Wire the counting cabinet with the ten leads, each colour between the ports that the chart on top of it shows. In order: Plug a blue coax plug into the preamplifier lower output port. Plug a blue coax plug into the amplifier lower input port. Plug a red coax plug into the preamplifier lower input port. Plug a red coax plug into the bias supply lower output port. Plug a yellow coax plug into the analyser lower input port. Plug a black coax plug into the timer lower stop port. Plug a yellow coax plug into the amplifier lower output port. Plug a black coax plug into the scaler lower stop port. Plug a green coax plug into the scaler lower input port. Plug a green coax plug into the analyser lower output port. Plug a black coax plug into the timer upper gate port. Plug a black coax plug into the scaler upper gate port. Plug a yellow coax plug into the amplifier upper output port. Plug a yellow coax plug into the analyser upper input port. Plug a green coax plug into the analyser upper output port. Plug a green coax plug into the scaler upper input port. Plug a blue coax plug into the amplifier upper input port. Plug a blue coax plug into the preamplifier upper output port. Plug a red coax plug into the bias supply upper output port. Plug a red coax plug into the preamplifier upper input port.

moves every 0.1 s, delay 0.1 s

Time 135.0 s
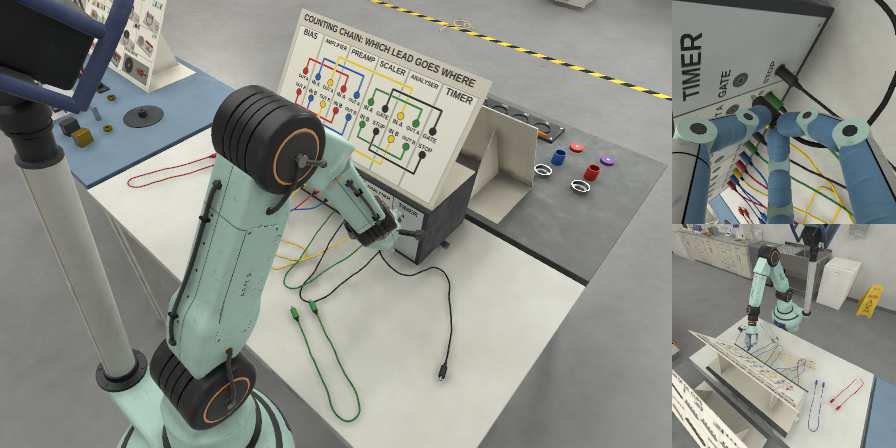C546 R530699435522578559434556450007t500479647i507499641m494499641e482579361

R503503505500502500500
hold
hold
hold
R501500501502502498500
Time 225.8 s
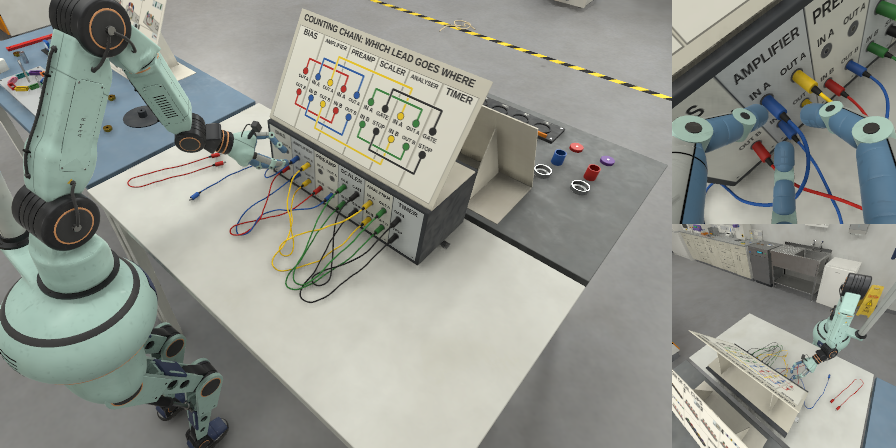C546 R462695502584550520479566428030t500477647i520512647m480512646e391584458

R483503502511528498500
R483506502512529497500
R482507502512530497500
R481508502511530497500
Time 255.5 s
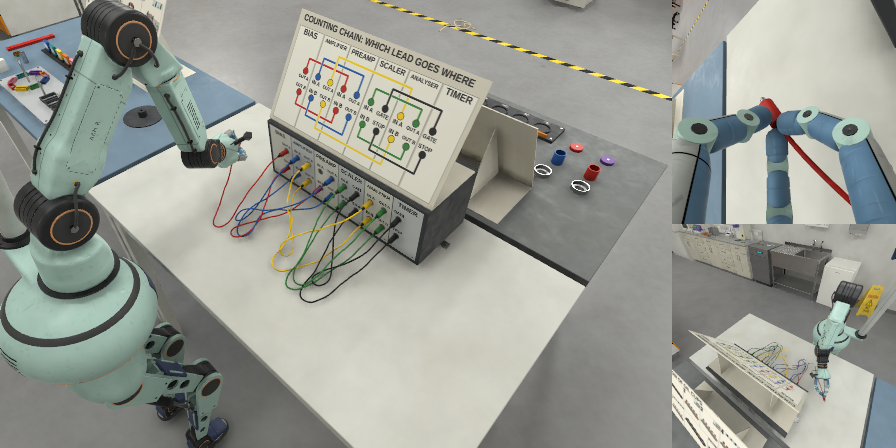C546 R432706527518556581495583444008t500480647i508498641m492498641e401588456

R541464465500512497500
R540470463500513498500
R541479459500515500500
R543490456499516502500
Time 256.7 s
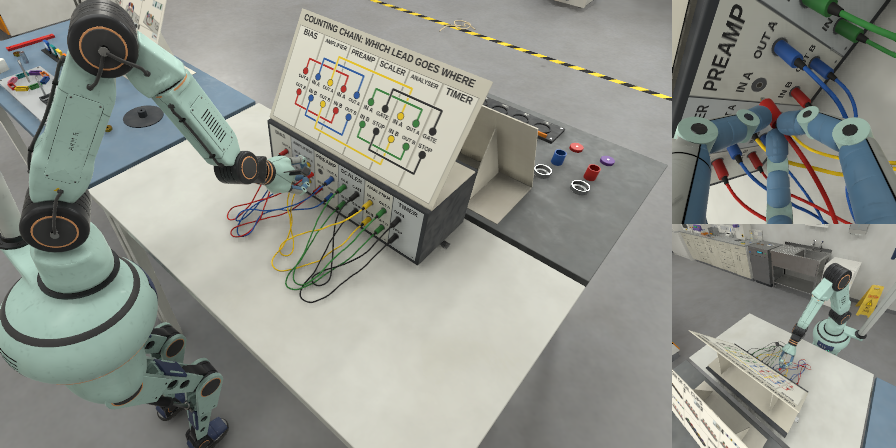C546 R481699483551564557457577453008t500480647i508498641m492498641e408583436

hold
R500500500
hold
R501501501
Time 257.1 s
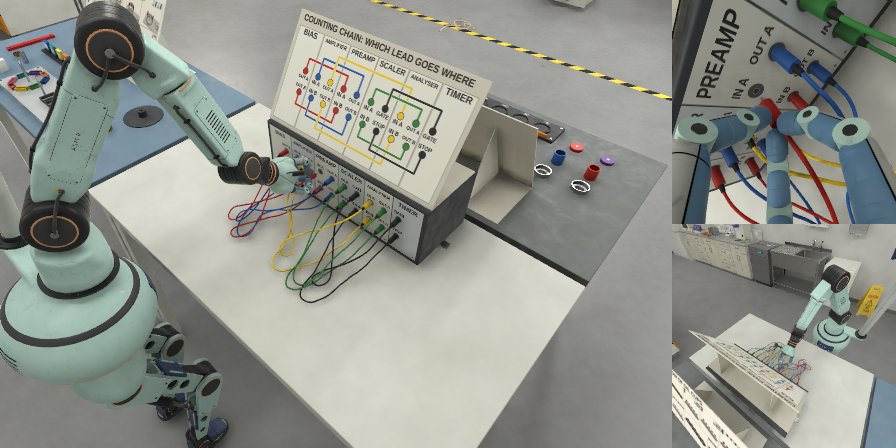C546 R482700483552564557457577453008t500480647i508498641m492498641e408584437

R502502503503500497500
R503504505506500494500
R504504505
R504502504
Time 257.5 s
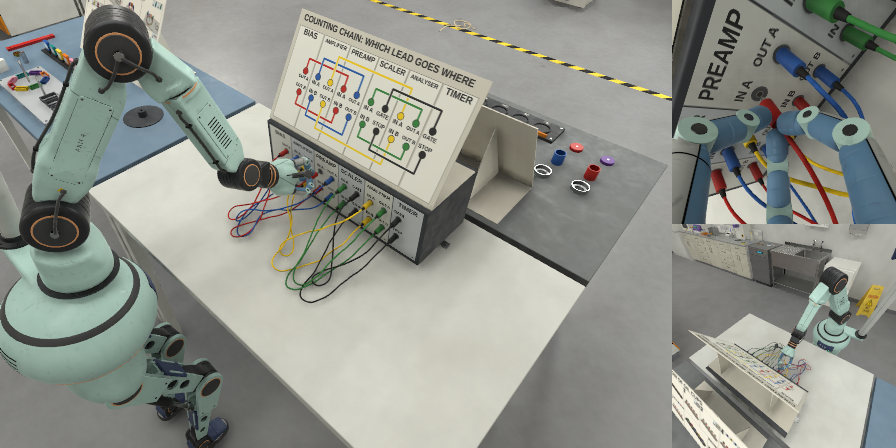C546 R483701485555558560461582457008t500480647i508498641m492498641e412586438

R503500504
R502501504
R503501504
R504499505
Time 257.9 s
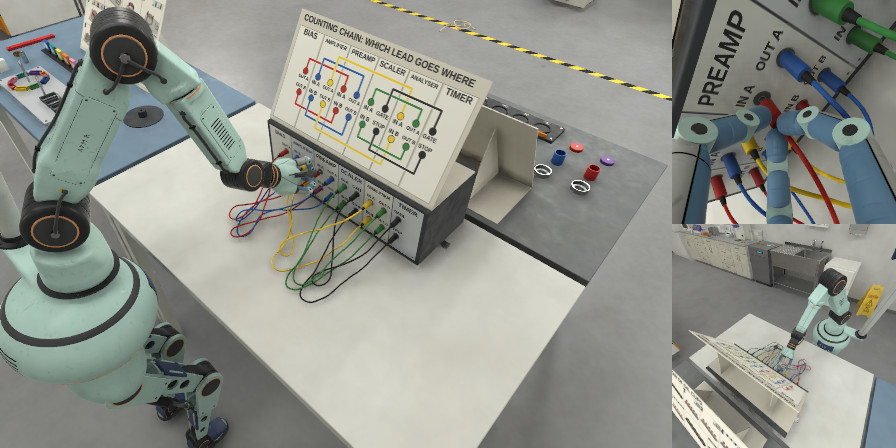C546 R484701486555558560461582457008t500480647i508498641m492498641e412587439

R506499506
R507499507
R508499508501500499500
R508500508
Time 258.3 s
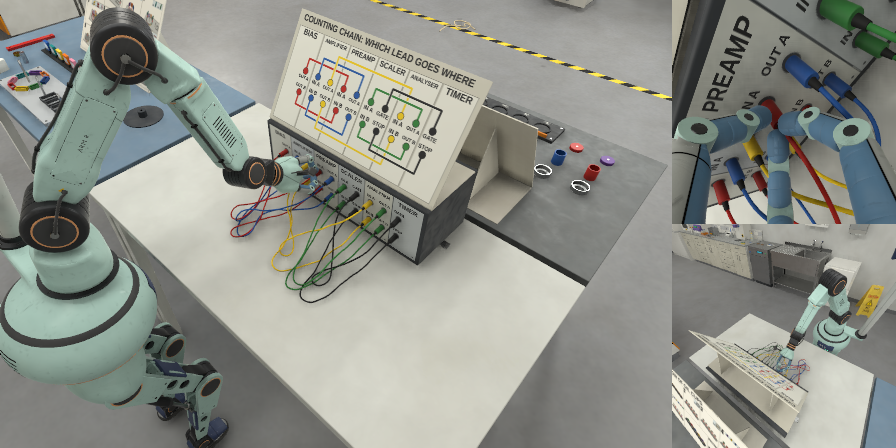C546 R486701488555558561462582457008t500480647i508500641m492500641e413587439

Rm516496490
R506500506500500500500m516496491
R503501503
R500501500
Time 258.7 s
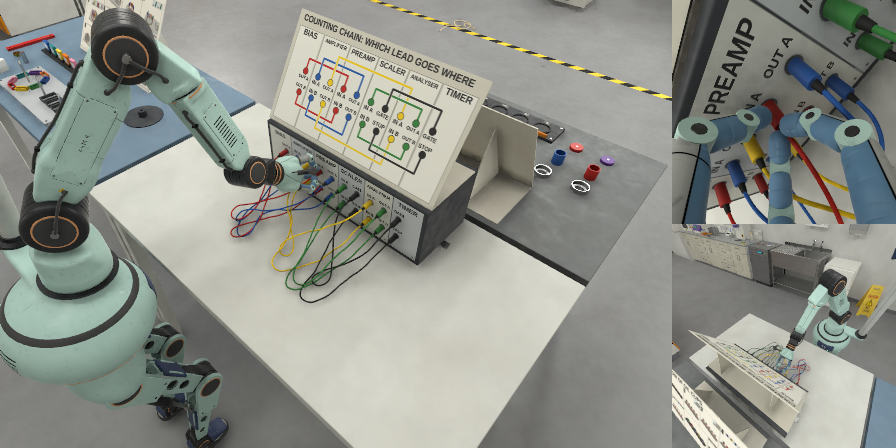C546 R486701488555558561462582457008t500480647i507501641m491501641e413587439

R498501498
R497501497
R498501497
Ri485498491
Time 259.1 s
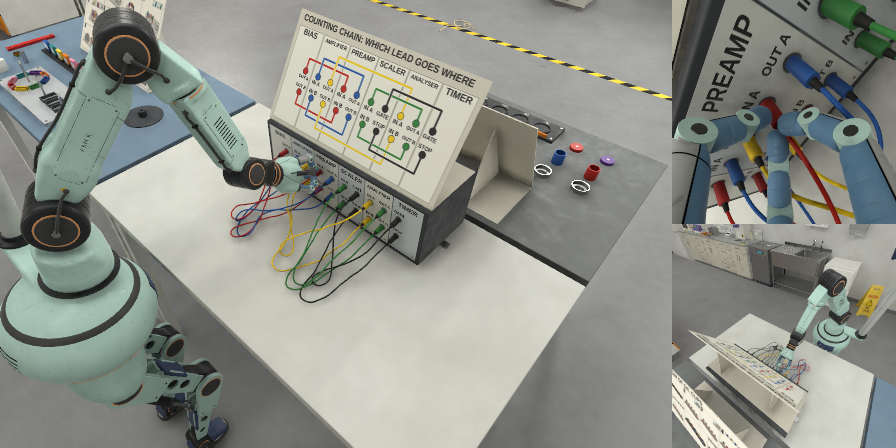C546 R486701488555557561462582457008t500480647i507499641m492499641e413587439

Rm515499492
Ri485499492
Rt500497500i505508503m495508503
Ri517515506m484514506
Ri519517506m482516506
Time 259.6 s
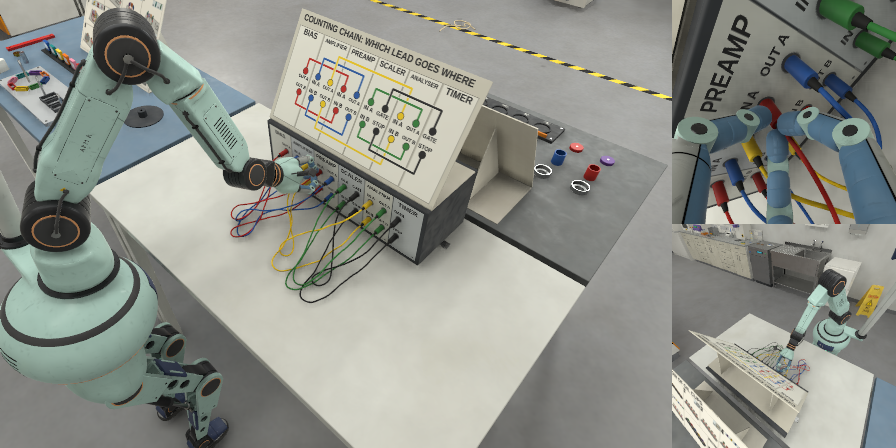C546 R486701487555557561462582457011t500479647i509501642m490501643e413587439

Ri514511504m487512504
R499499499i505504502m498503501
R497493497i500501501m503500500
R493486493i499500500m504498499
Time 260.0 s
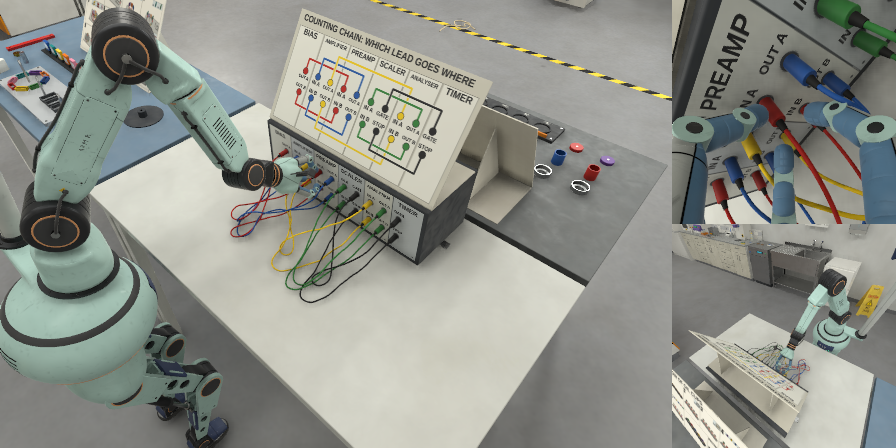C546 R485701487555557561462582457035t500477647i523514647m477514647e411586438

R487476485501498499500i498500500
R482471478501495499500i498498499
R478475474500492500500i498498499
R476482473500490501500i498498499
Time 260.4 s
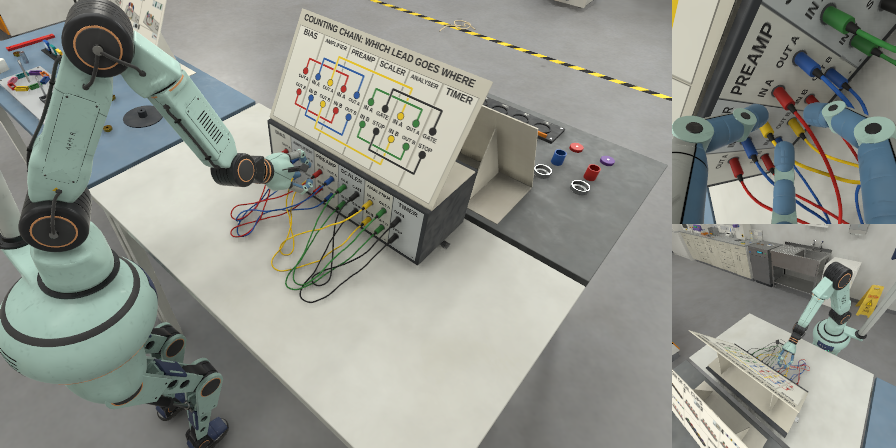C546 R479690479553556564465583456032t500477647i521513647m480512647e401579431

R477487475500490501500
R480490479499491501500
R485493485499493501500
R490495490
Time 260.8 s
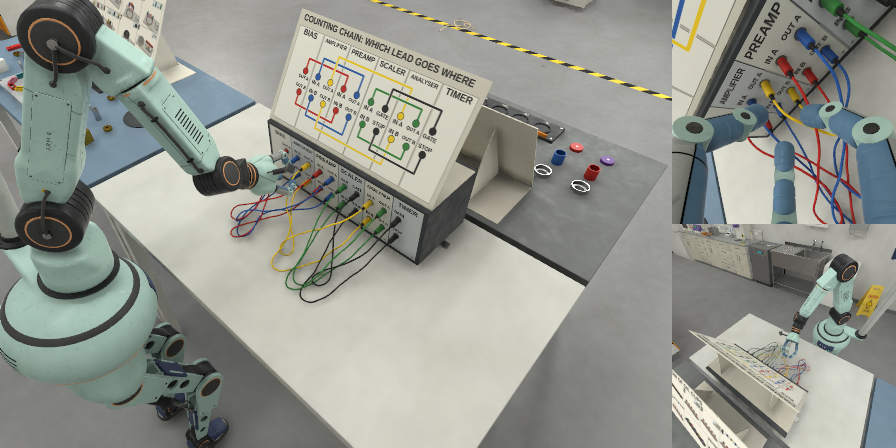C546 R469684470543557570470582451030t500477647i520512647m480512646e394575426

R495498495500498501500
hold
hold
R500500500
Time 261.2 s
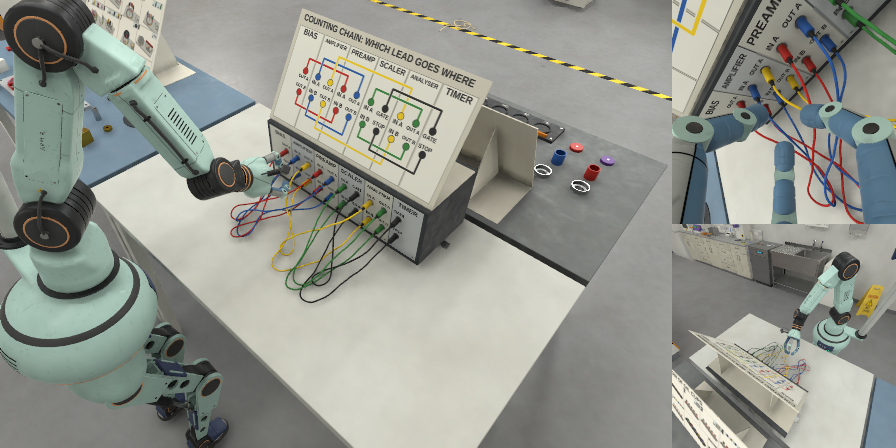C546 R467684468541558571471582450030t500477647i520512647m480512646e394574425

hold
hold
hold
hold
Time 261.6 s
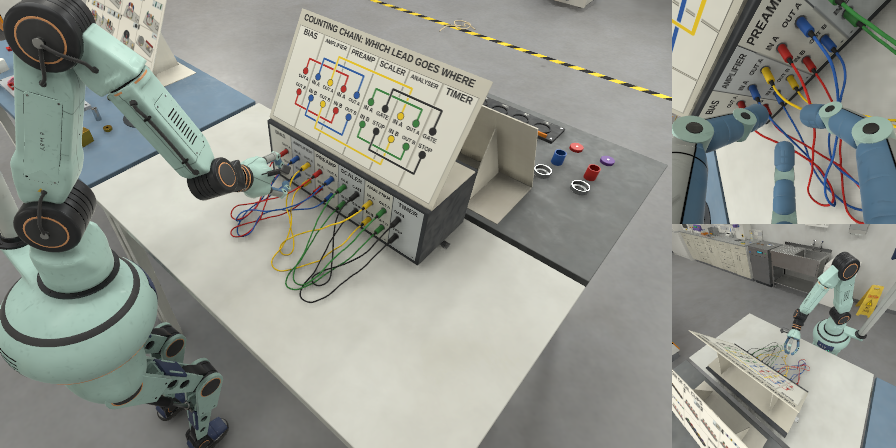C546 R467684468541558571471582450030t500477647i520512647m480512646e394574425

hold
hold
hold
hold
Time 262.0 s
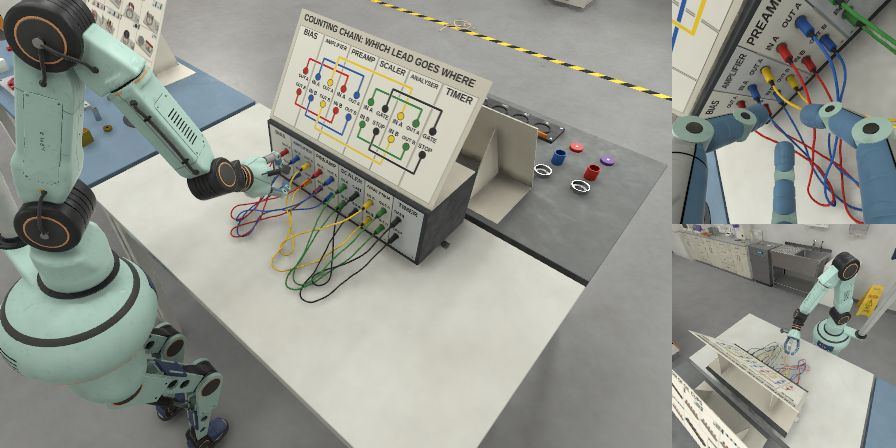C546 R467684468541558571471582450030t500477647i520512647m480512646e394574425

done
